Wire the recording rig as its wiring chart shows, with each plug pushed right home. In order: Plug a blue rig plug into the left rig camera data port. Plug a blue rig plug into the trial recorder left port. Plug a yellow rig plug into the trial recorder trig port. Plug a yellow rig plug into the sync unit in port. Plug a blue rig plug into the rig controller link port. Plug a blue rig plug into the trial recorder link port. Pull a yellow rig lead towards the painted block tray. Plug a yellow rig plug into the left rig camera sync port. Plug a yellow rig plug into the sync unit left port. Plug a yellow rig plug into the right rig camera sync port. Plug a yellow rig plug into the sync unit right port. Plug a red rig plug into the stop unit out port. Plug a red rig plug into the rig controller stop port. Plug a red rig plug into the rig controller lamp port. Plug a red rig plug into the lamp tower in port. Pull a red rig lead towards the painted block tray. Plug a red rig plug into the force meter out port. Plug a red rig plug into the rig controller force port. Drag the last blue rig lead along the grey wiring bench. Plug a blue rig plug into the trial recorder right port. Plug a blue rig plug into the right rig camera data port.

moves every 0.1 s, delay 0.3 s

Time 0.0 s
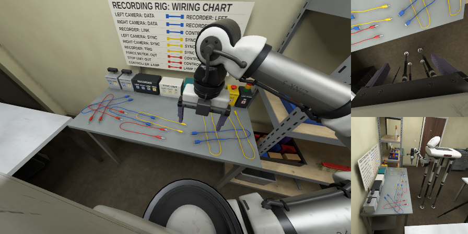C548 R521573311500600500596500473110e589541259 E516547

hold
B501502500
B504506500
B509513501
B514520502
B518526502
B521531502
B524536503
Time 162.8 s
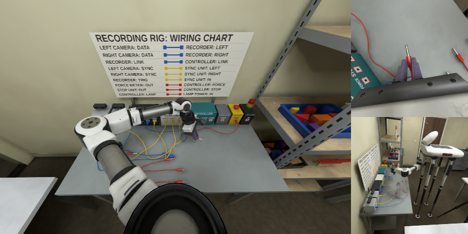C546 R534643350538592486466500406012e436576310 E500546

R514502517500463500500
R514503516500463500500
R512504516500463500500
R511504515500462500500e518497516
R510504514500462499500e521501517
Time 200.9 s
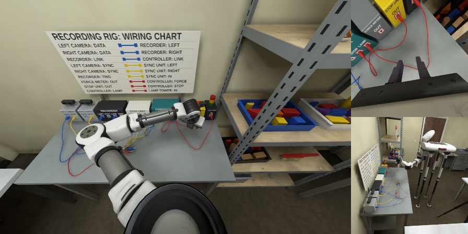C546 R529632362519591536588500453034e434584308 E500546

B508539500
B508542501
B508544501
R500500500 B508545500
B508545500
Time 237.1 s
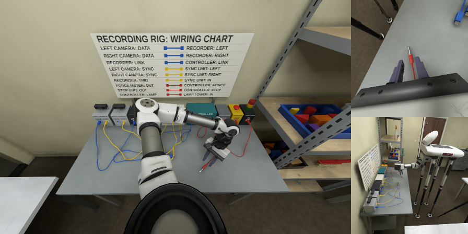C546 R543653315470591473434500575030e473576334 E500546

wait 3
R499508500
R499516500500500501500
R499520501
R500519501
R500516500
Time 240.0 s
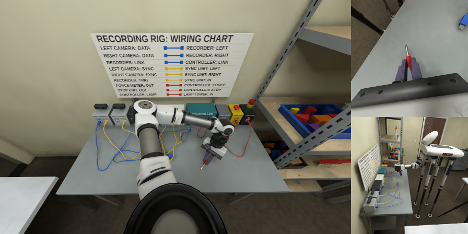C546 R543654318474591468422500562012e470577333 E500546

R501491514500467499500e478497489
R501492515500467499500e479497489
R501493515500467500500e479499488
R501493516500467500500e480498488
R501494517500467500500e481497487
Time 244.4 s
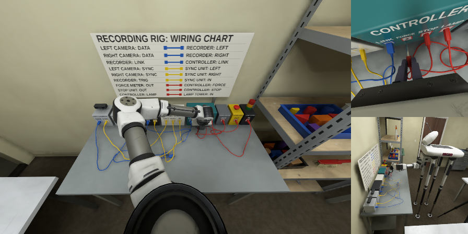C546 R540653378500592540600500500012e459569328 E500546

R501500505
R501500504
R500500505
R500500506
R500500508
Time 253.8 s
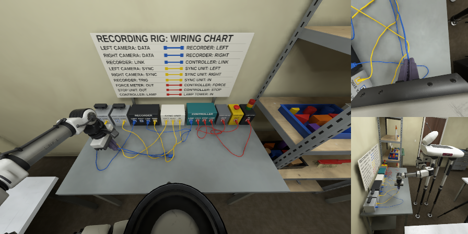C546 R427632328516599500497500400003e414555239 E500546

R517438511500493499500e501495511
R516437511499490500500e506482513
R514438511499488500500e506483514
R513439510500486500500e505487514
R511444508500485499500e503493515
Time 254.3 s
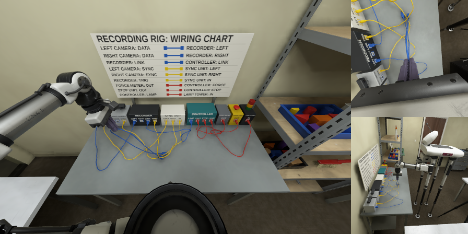C546 R436600334517598501502500400003e416547243 E500546

R508450506500485499500e504491514
R505458505500487499500e502495514
R503466503500489500500e501499513
R502475502500491500500e500502512
R501483501500494500500e500502509
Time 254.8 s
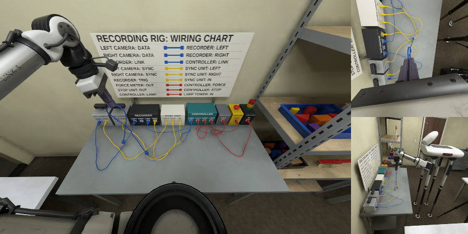C546 R442569338517598505526500403003e419539250 E500546

R500490501500496500500e499502506
hold
hold
R500500500
hold
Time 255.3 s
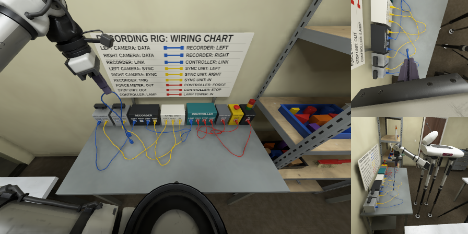C546 R443557339516598507540500408003e419539255 E500546

hold
hold
hold
hold
hold
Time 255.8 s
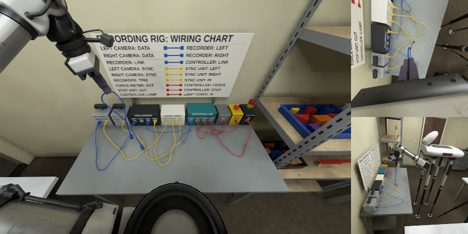C546 R443557339516598507540500408003e419540256 E500546

hold
hold
hold
hold
hold
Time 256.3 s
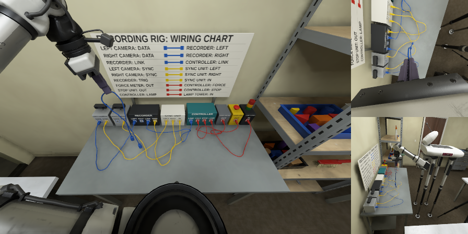C546 R443557339516598507540500408003e419540256 E500546

hold
hold
hold
hold
hold
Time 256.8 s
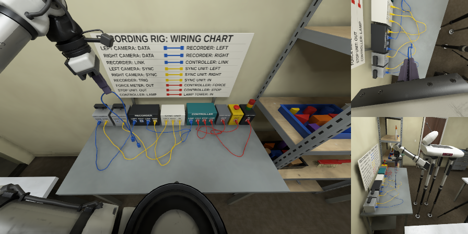C546 R443557339516598507540500408003e419540256 E500546

hold
hold
hold
hold
hold
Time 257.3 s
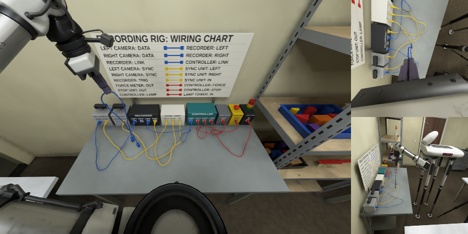C546 R443557339516598507540500408003e419540256 E500546

R506500492500499500500
R514500483500497500500
R523499474500492500500e501496475
R529499469499486500500
R533499465499480500500e503496469
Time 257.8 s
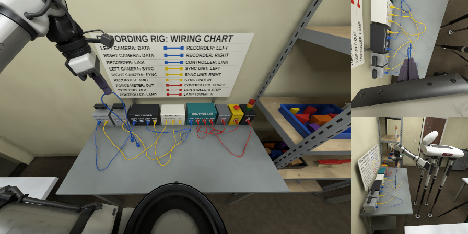C546 R445557337516598507541500409003e419540255 E500546

R536499463500475499500e502501472
R536500464500472499500e502501474
R535500465499470499500e502501479
R530502469499469499500e503500482
R524505472500468499500e503500482
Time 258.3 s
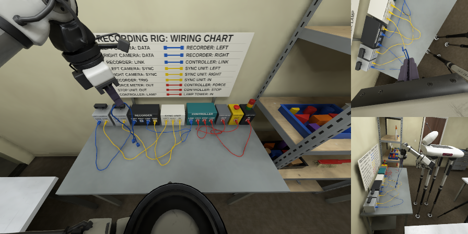C546 R460557321512599512568501426003e420538241 E500546

R514510476500468499500e503502481
R504517480500470499500e501508482
R485532486500480499500e495526480
R468544492500490500500e493537474
R457551497e496540471
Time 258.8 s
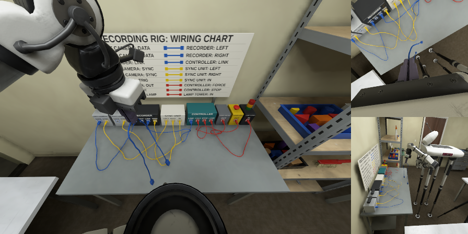C546 R472560306504598517596501473003e422538230 E500546

R454550500e498540474
R452548502e495550484
R451548504e494558492
R450548505
R450548504e500567502
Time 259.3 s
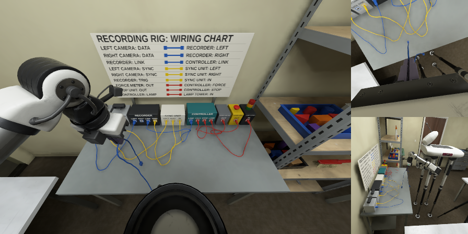C546 R455583303503598517599500486003e419555217 E500546

R450548504e503568505
R451549505e507565507
R450548504499500501500e510551503
R451548504e511544505
R451548505e509531503
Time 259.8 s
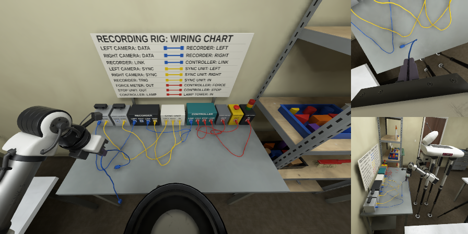C546 R430607306503598518599499486003e419588215 E500546

R450548506e507522502
R450548505e505514501
R450548505e501505503
R451547505e499503506
R452545505e498505511
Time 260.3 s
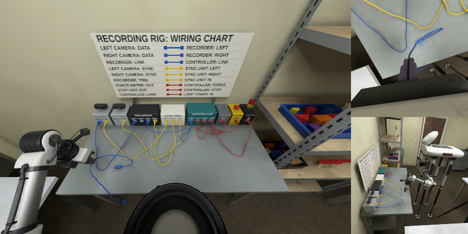C546 R406632309503598517599499486003e423608217 E500546

R457541504e498507514
R462537503e498507515
R468530503e497504514
R474524503
R481516502
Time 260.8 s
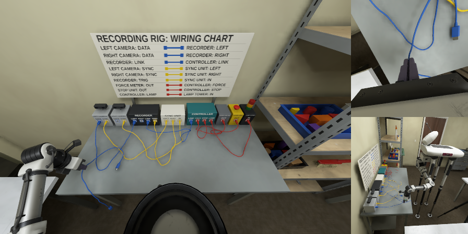C546 R383655311503599517599499486003e423611221 E500546

R487511501
hold
R497502500500499500500
hold
R500500501
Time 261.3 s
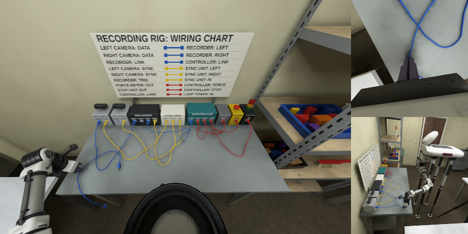C546 R372665312502599517599500486003e422613227 E500546

hold
hold
hold
hold
hold
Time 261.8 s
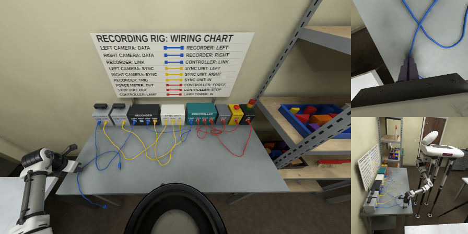C546 R372665312502599517599500486003e422613228 E500546

hold
hold
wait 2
R500499499
R501492498
R501483496
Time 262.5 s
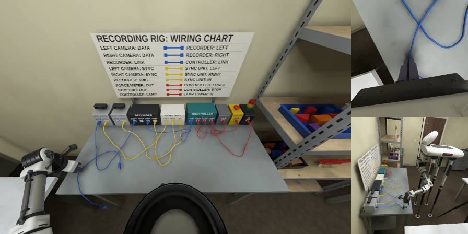C546 R372665312502599517599500486003e422613228 E500546

R502473493
R503465490e497485489
R505456488500501500500e496480487
R506451487e496478487
R507448487500502499500e496478489
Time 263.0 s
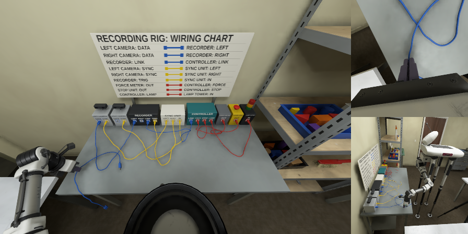C546 R373659310502599517599500486003e422611226 E500546

R508447488500503499500e496477491
R508447488500504500500e495468489
R508447488500505500500e496461486
R508448488500506499500e496463491
R509447490500507499500e497470496
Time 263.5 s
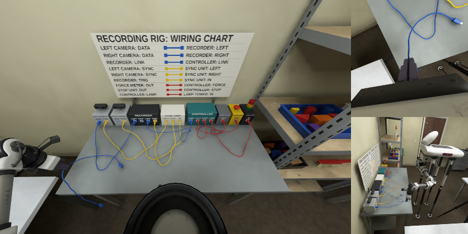C546 R376634304502598517599500484002e420600220 E500546

R510448491500508500500e498472497
R511448492500508500500e498471499
R512448492500508500500e498472501
R514447494500508499500
R516448496500509499500e501464501
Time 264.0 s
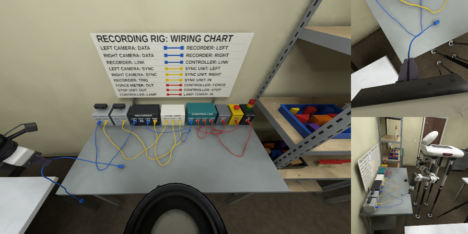C546 R380607298504599517596500473002e418583215 E500546

R517449498500510500500e502460502
R520450500500510500500e504460502
R525452503500511500500e506459503
R530456507500512500500e508458503
R535462511500513500500e510461503
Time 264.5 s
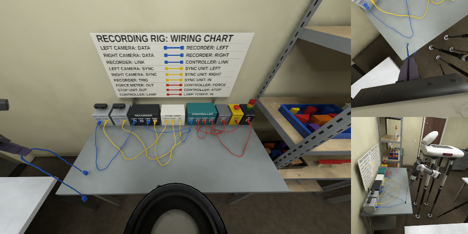C546 R387580295507599516591500459002e418566215 E500546

R540471515500512500500e510465504
R543480517500510500500e509471504
R542489517500507499500e506482503
R538496515e502491504
R531500512500501499500e500496505
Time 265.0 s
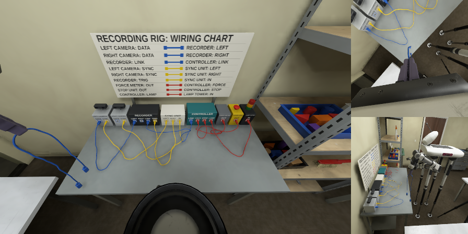C546 R403559300510599514581500441002e422546217 E500546

R525501509e500497503
R518501506e499501502
R512501503e496505504
R506501501
hold
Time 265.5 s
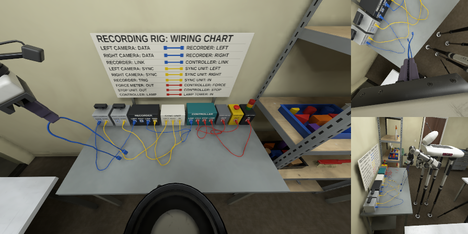C546 R421557306511599513577500436002e424540219 E500546

hold
hold
hold
hold
hold
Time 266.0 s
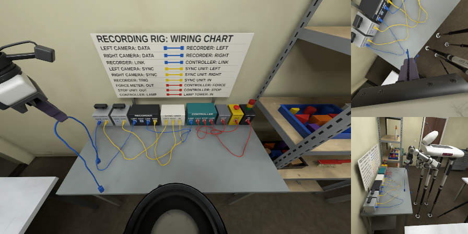C546 R425557307511599513577500436002e423542220 E500546

hold
hold
hold
hold
hold
